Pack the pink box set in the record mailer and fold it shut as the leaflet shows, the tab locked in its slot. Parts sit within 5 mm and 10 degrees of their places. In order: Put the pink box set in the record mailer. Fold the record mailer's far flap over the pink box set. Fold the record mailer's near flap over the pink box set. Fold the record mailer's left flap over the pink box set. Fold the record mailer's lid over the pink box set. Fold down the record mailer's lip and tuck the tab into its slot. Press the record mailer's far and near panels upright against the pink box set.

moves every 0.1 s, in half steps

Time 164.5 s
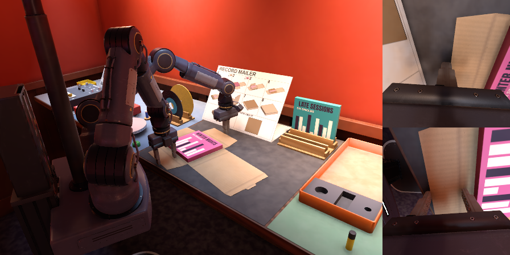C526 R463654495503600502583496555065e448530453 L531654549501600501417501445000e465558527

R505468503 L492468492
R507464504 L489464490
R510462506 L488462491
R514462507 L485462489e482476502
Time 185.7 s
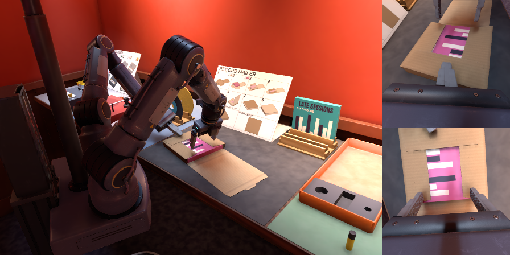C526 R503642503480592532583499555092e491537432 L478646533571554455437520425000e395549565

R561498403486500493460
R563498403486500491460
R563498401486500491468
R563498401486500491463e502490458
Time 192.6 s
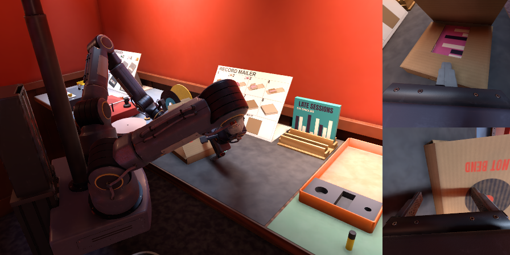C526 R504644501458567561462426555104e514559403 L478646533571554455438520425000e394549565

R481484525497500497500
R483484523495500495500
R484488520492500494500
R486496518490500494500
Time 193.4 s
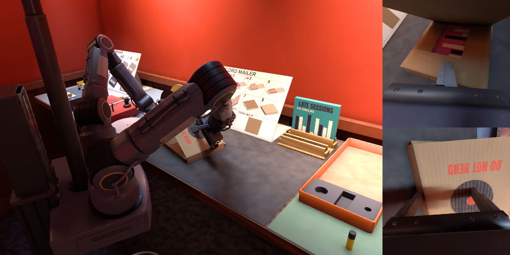C526 R499642508463575555457434562105e508551414 L478646533571554455438520424000e395549565

hold
R498498500 L510494508
L518480523
R498500500498500499500 L504478542510500506500
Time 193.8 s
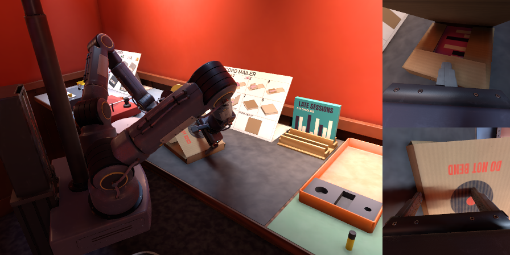C526 R499642508463575555457434562104e508551414 L480645535571555455437520425000e396547563

R498502500493500497500 L475486557515500511500
R496504501490500492500 L456504566519500512500
R494506501487500489500 L455524562517500512500
R493508504485500489500 L467542545512500507500
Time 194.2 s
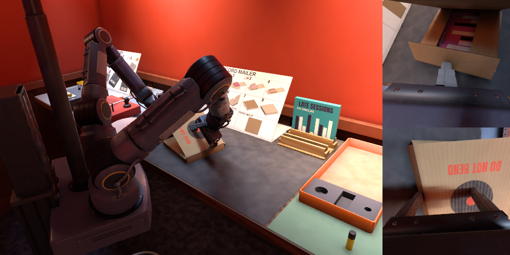C526 R499642508467580550455440566104e505548418 L474645547567564462436523427000e395540558

R495508503483500490500 L481546525
R497506503485500489500 L501536494
R496504501488500491500 L517518469
R498506500488500493500 L527502457
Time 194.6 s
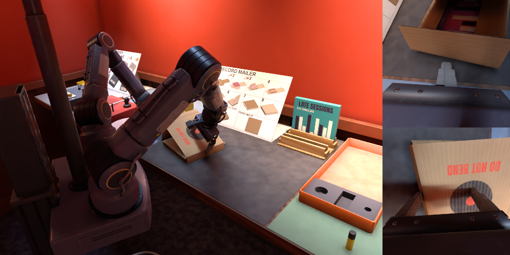C526 R498644509472587541451451572104e500544425 L473653548566566463436524427000e396546562

R498506500486500491500 L524496461
R497510503480500486500 L514496474
R495512503477500483500
R495512503475500483500
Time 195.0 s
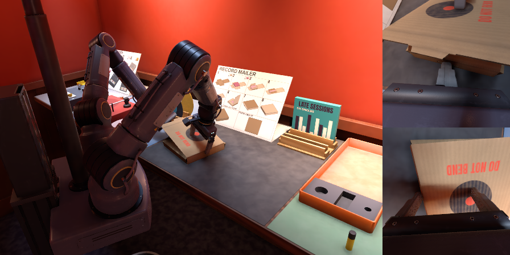C526 R498646510480594529447465577104e493541434 L476652543566566464436524427000e397546563

R496512501475500483500 L500498498
R496512501477500483500 L492498508
R496512501480500484500 L482500521500500502500
R498512499480500486500 L473502535505500505500
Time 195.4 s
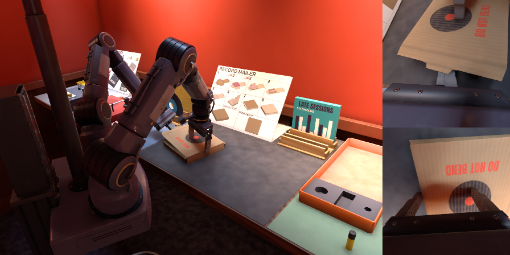C526 R497648511491599514445484582104e485540445 L475652545565566464435524427000e397545562

R498510499483500488500 L471500542510500508500
R498508499 L475496535520500514500
R498504499495500497500 L481492523529500518500
R499504496 L490490511532500521500
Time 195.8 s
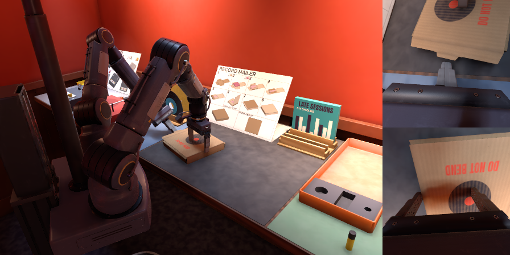C526 R497649511497600506444493583104e481540449 L470652552559576473433527431000e398539557

L493488506532500523500
L498484500532500523500
L498480500534500523500
L500480498531500519500
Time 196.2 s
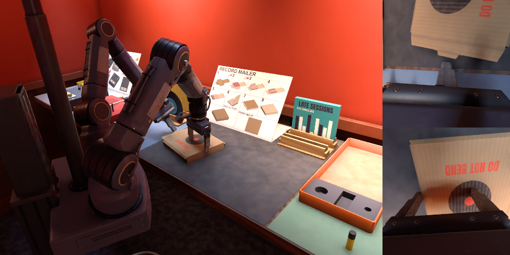C526 R497649511496600506444493583104e481540450 L469649553546588492428532438000e406529545

L501482496526500516500
L502486491523500517500e550472435
L504486491523500517500e553476430
L506490490525500517500e562480422
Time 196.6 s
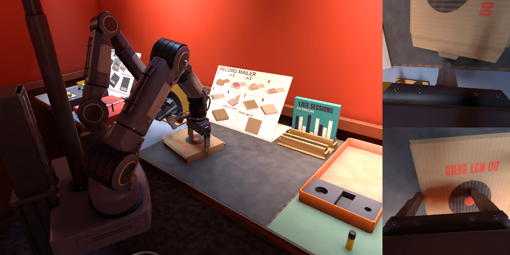C526 R497649511496600506444493583104e481540450 L470646553535593508424533444000e415523531

L504490493519500512500
hold
L500496498
hold
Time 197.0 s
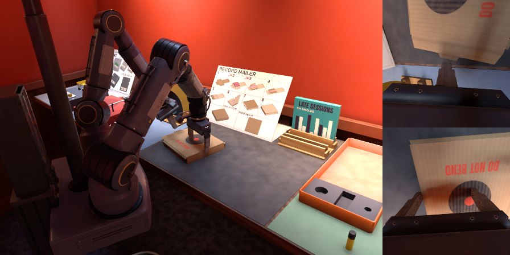C526 R497649511496600506444493582104e481540450 L470645552530594516423534446000e420521523

hold
R498504500 L507502494505500503500
R499504502 L512506491509502504500
R500506502498502499500 L510516491507502504500
